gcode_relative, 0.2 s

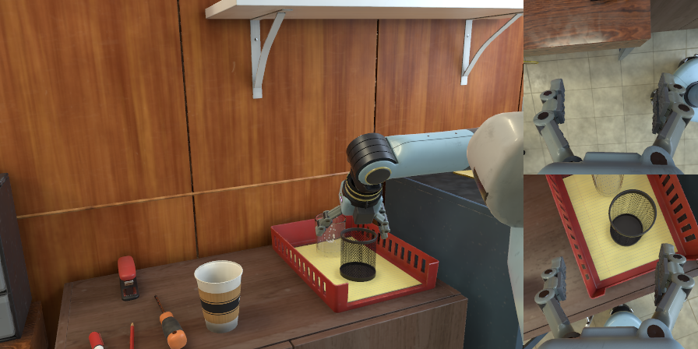R 343 -524 147, 26 -54 -80, -90 -44 0, 104. L 578 280 141, 29 -32 -90, -78 -62 -4, 104. Camera 155 296 489, 41 -88 -25, -91 -42 -3

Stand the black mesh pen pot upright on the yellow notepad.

T1 G91 G1 X1.6 Y5.4 Z3.4
T2 G91 G1 X0.0 Y0.1 Z0.0
